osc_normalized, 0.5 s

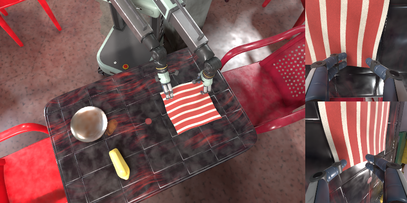R 502 504 755, 46 42 -79, 59 53 62, 44, tips 0 -31 145, 12 30 146, -12 30 146. L 372 665 738, 0 0 -100, -74 -67 0, 45, tips 0 32 146, 12 -30 147, -12 -30 147. Camera 939 591 1860, -31 -13 -94, -38 92 0

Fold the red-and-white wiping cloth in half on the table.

[-0.001, -0.002, 0.025, 0.000, 0.000, 0.000, 0.29, 0.000, 0.000, 0.000, 0.000, 0.000, 0.000, 0.000, 0.000, 0.000, 0.001, 0.003, 0.025, 0.000, 0.000, 0.000, 0.29, 0.000, 0.000, 0.000, 0.000, 0.000, 0.000, 0.000, 0.000, 0.000]
